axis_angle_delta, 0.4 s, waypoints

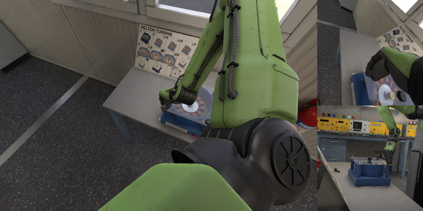R 373 -287 180, -5 0 -100, 98 -19 -5, 3, tips 20 40 122, 23 52 123, 6 66 128, -10 43 55. Base. Head -37 57. Camera 106 -37 747, 43 -33 -84, -61 -80 0

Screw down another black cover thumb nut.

position: 0.0 -0.8 -0.4; rotation: -0.47 -0.19 -0.86 1.6; gripper: 0.2; thumb: 0.0 -0.2 0.0; index: 0.0 0.0 0.0; middle: 0.0 0.0 0.0; ring: 0.0 0.0 0.0
base: 0.0 0.0 0.0
